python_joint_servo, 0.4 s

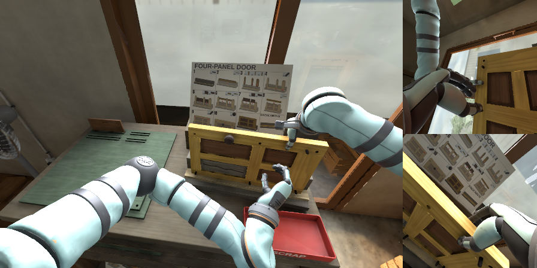R joints 71 45 -50 97 82 -104 91, 567 -131 1094, 0 0 -100, 100 0 0, 17, tips 13 22 104, 19 52 106, 5 52 105. L joints 71 16 -92 107 1 -118 93, 455 -83 1069, 95 19 -24, -30 69 -66, 23, tips 12 -21 105, 20 -57 106, 6 -57 106. Torso joints 318. Base. Head 14 36. Camera 108 21 1460, 75 20 -63, 25 -97 -1
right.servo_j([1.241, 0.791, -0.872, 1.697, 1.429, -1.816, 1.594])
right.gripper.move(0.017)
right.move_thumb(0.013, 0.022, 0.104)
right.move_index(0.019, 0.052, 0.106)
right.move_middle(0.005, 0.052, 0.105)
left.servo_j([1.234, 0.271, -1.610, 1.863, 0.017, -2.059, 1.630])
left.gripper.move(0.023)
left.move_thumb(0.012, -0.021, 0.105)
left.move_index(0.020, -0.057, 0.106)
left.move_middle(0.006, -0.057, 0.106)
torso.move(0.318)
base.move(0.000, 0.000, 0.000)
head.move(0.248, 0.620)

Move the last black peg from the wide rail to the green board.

right.servo_j([1.241, 0.791, -0.872, 1.697, 1.429, -1.817, 1.595])
right.gripper.move(0.002)
right.move_thumb(0.014, 0.039, 0.099)
right.move_index(0.018, 0.043, 0.103)
right.move_middle(0.005, 0.043, 0.101)
left.servo_j([1.476, 0.101, -1.773, 1.562, -0.068, -1.791, 1.596])
left.move_thumb(0.013, -0.022, 0.105)
left.move_middle(0.006, -0.056, 0.106)
